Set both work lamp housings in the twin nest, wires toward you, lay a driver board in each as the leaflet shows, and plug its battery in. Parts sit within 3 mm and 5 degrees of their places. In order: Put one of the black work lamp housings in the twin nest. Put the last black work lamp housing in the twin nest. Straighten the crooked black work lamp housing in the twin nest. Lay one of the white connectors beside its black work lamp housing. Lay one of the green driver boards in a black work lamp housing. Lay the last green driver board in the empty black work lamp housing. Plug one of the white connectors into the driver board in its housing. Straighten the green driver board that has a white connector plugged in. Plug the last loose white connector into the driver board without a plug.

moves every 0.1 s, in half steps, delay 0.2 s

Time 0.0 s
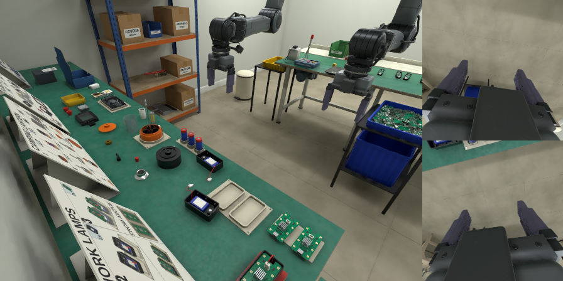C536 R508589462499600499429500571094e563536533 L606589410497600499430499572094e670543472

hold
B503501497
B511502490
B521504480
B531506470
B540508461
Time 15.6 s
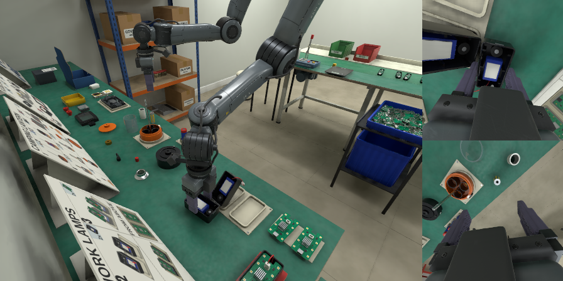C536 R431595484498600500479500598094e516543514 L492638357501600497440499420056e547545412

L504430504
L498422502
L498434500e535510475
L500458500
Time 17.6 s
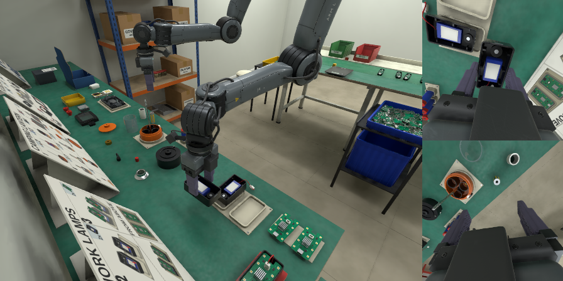C536 R431595484498600500479500598094e516543514 L495619358502600497433499426056e566549406

L565480516500580496500
L565490514500580498500
L565496514500578498500
L565498516498578498500
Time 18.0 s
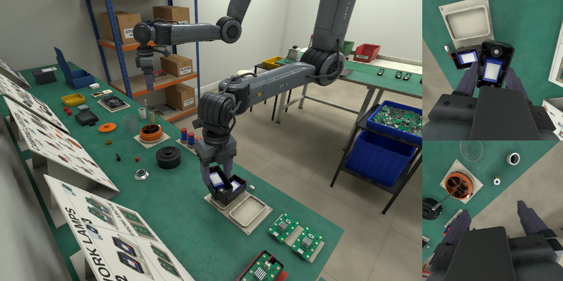C536 R431595484499600500479500598094e516543513 L508614361502600495404500472056e583549409

L565500516496580498500
L565504516496580498500
L565510516498570498500
L567514518498560498500
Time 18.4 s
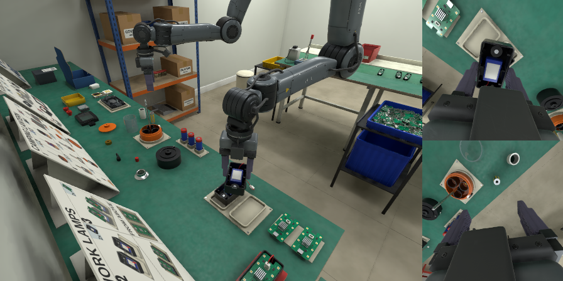C536 R431595484499600500479500598094e516543514 L523614364499600492406502534056e598545416

L565520518500542500500
L563526516500522500500
L542536510
L522548501
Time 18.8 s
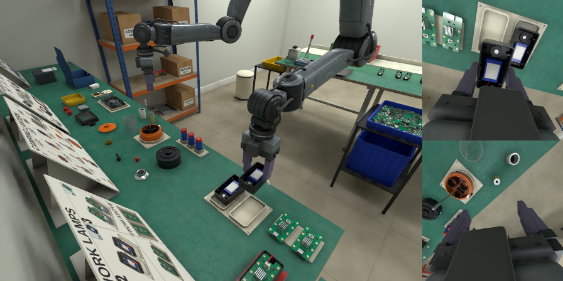C536 R431595484499600500479500598094e516543514 L538618367497600492426503568056e607539425

L498550490
L481544481e481518465
L471532469e473522461
L465522461e461522467
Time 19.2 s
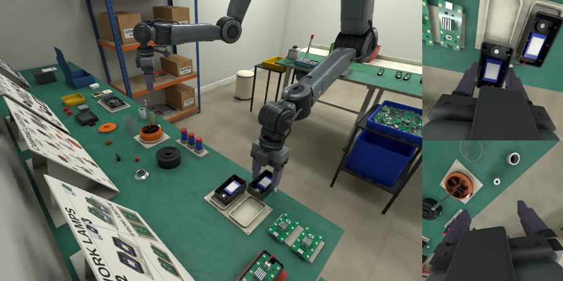C536 R431595484499600500479500598094e516543514 L541628367497600492427503569056e605541421

L463512461e459520471
L465504463e465516471
L473502471e471512477
L479500481e479508485
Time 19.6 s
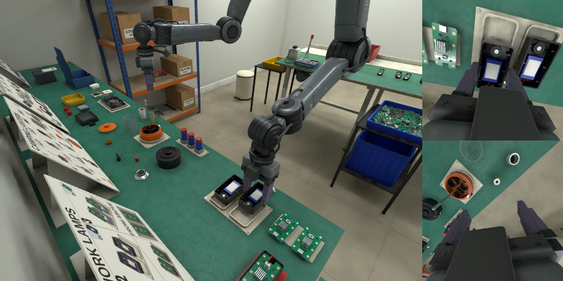C536 R431595484498600500479500598094e516543514 L533633359497600492427503569056e596545414

L490498490e490504492
L498498496e498500498
hold
hold
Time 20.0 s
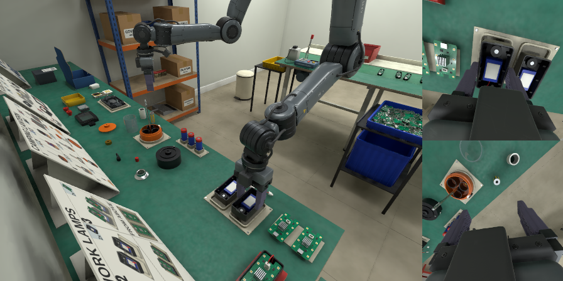C536 R431595484498600500479500598094e516543514 L529633355497600492427503569056e593546412

hold
hold
hold
L500504500500502500500
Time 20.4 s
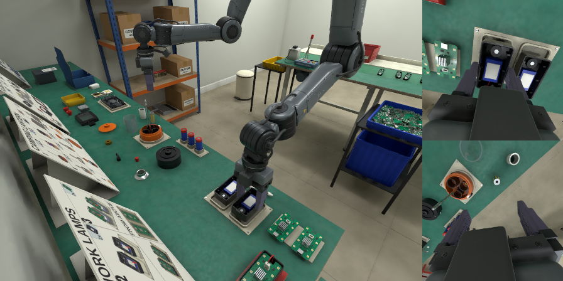C536 R431595484499600500479500598094e516543514 L529633355497600492427503569056e593546412

L500508498
L500512496
L500516496
L502512498
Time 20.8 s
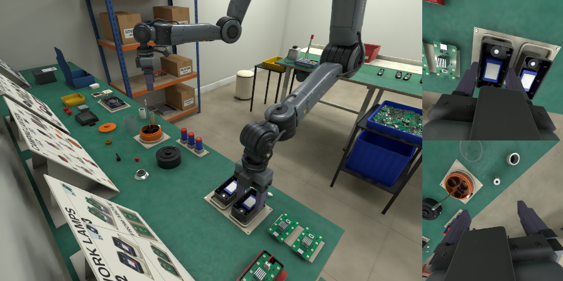C536 R431595484499600500479500598094e516543514 L529634355497600492428503569056e593547411

L502508500500500500514
L502504500500500500512
hold
hold
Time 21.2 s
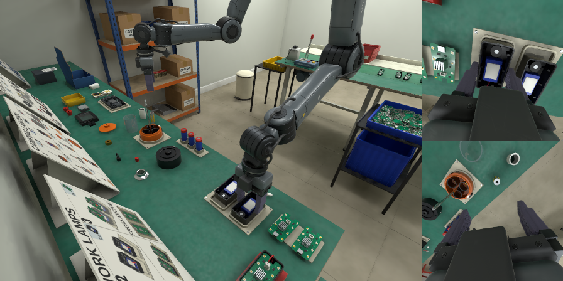C536 R431595484499600500479500598094e516543514 L529637354496600492428503569056e592547411

hold
hold
hold
hold
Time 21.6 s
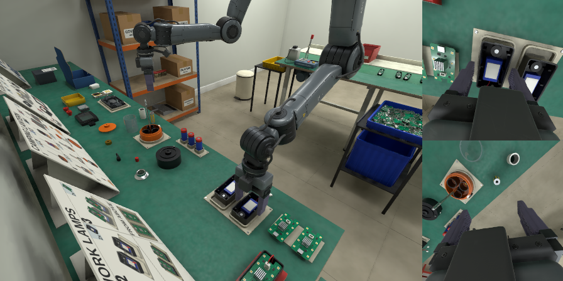C536 R431595484499600500479500598094e516543514 L530637354497600492428503569068e592547411

L500476500
L498456504
L489464516504500498500
L475480533510502494500
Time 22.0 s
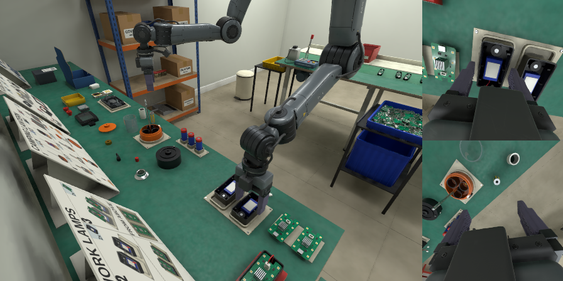C536 R431595484499600500479500598094e516543514 L530633354496600492428503569068e594546413

L456484552516502491500
L446486564520502489500
L452490558516502491500
L463492541510502496500
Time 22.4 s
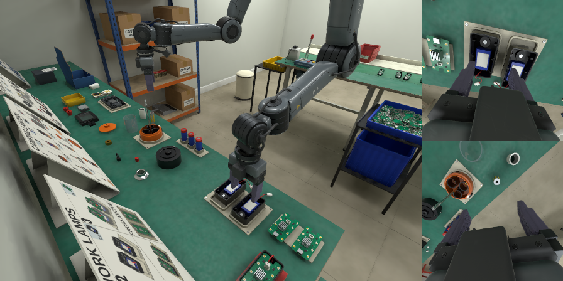C536 R431595484499600500479500598094e516543514 L523628363501600501429500570068e587548414

L483496523506502498500
hold
hold
hold
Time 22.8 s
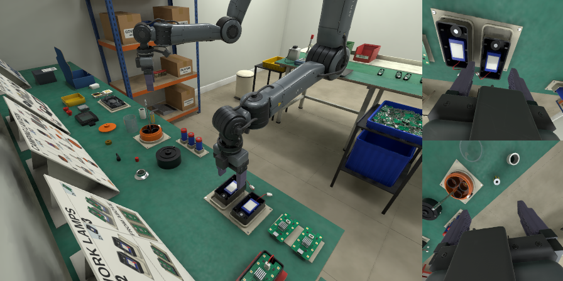C536 R431595484498600500479500598094e516543514 L516626371505600508430498571068e584548414

L500514500500500498500
L500532498
L502544498
L504550500500498500500
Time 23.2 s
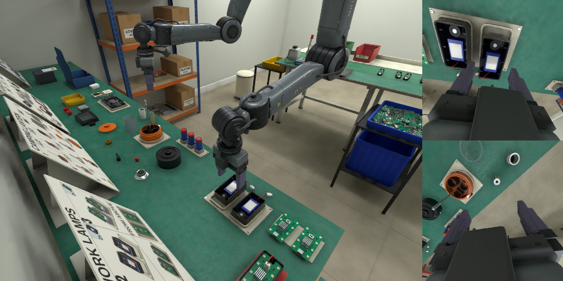C536 R431595484499600500479500598094e516543514 L516629371506600508430498571068e583548412

L504538500
L502518500
L502506500
hold
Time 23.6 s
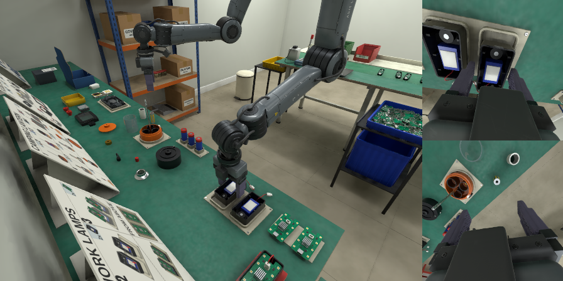C536 R431595484498600500479500598094e516543514 L517638371506600508429499571068e581549411

hold
L500500500500500500484
hold
hold
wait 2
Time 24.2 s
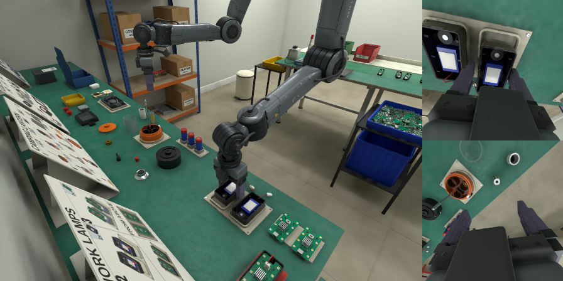C536 R431595484499600500479500598094e516543514 L517638371506600508429499571068e581549411

hold
hold
hold
L502498500
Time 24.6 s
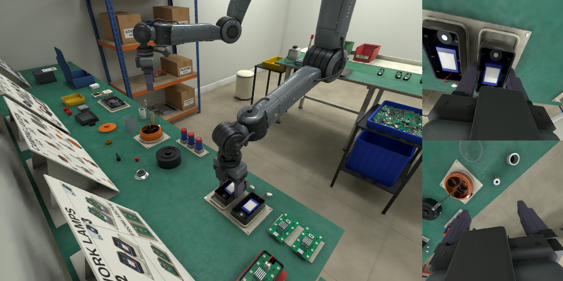C536 R431595484498600500479500598094e516543514 L517638371505600508429498571056e581549411

L502492500
L500486500
L500484498
L500488500
hold
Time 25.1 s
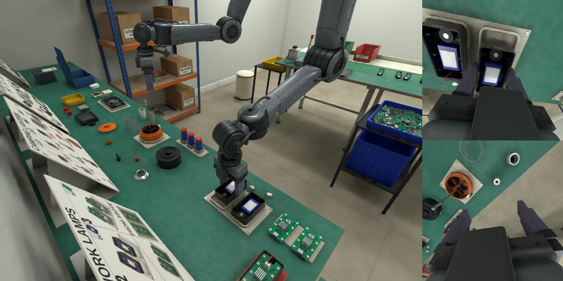C536 R431595484499600500479500598094e516543514 L517636371506600508429499571056e582549411

L498498500
hold
hold
hold
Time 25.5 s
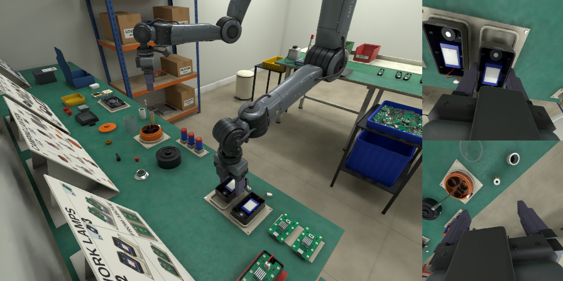C536 R431595484499600500479500598094e516543514 L517635371506600508429499571056e582549412

L494500494492500506500
L488500488486498513500
L490504488488498510500
L490506492492500508500
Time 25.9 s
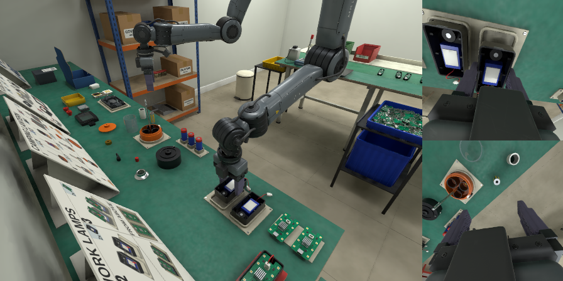C536 R431595484499600500479500598094e516543514 L516635370502600504429499570056e584548411

L492502494
L498500498
hold
L500500500
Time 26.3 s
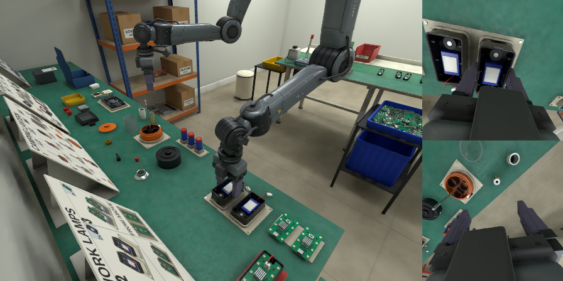C536 R431595484499600500479500598094e516543514 L514636369497600499429499570056e585548410

hold
hold
L500502500
L502506502
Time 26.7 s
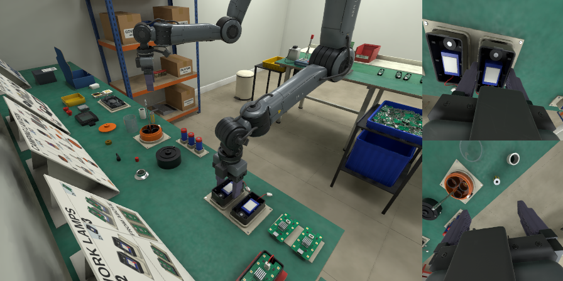C536 R431595484499600500479500598094e516543514 L514636369497600499429499570056e585548410

L502512502
L500514500
L498510498
L500508502500500500515
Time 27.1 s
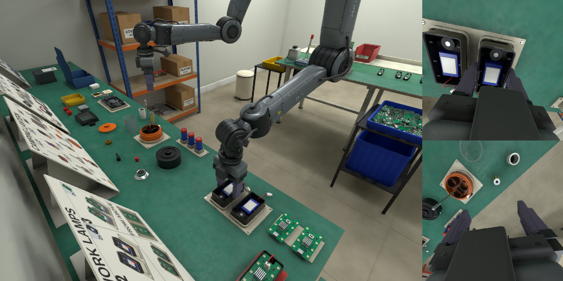C536 R431595484499600500479500598094e516543514 L514638369497600499429499570056e585548410

L500504502500500500512
hold
hold
hold
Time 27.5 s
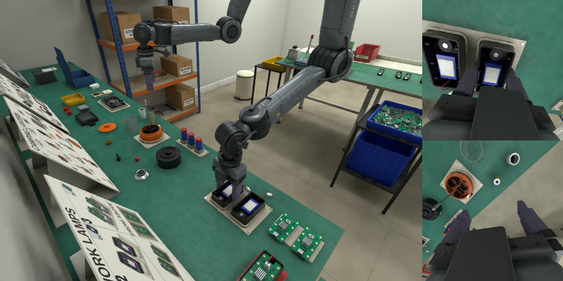C536 R431595484499600500479500598094e516543514 L514640369497600499429499570067e584548410

hold
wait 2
L500472500
L504446500500500500460
L516452505496500504500
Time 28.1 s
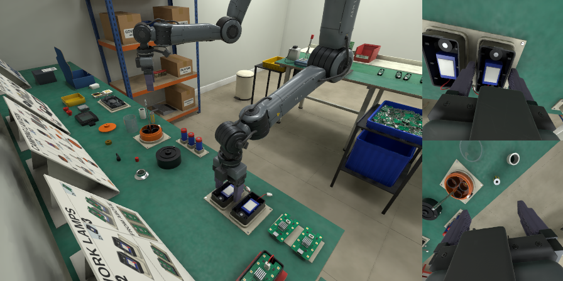C536 R431595484499600500479500598094e516543514 L514637369497600499429499570068e585548410

L530472511490500508500
L551488520485500515500
L563496524481500519500
L557506522485500515500
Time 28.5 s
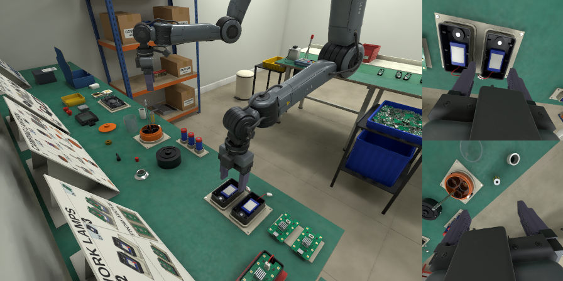C536 R431595484499600500479500598094e516543514 L521630371491599492429499570049e598545414

L540510513490500510500
L518506505
hold
hold
